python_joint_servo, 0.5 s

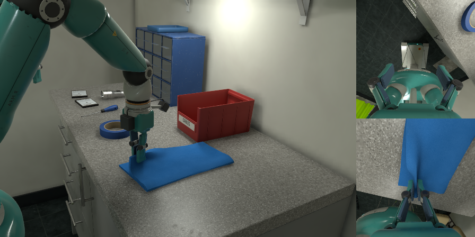R joints 28 8 115 -23 50 10, 362 -418 49, 0 0 -100, -41 -91 0, 6. L joints -37 30 83 -16 80 42, 439 -3 192, 0 0 -100, 0 -100 0, 96. Torso joints 537. Camera -321 -706 454, 90 24 -37, 27 -96 4
right.servo_j([0.491, 0.140, 2.001, -0.404, 0.868, 0.174])
right.gripper.move(0.006)
left.servo_j([-0.642, 0.519, 1.456, -0.283, 1.389, 0.725])
left.gripper.move(0.096)
torso.move(0.537)

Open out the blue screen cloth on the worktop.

right.servo_j([0.521, 0.093, 1.975, -0.377, 0.925, 0.152])
right.gripper.move(0.007)
left.servo_j([-0.644, 0.516, 1.460, -0.283, 1.388, 0.727])
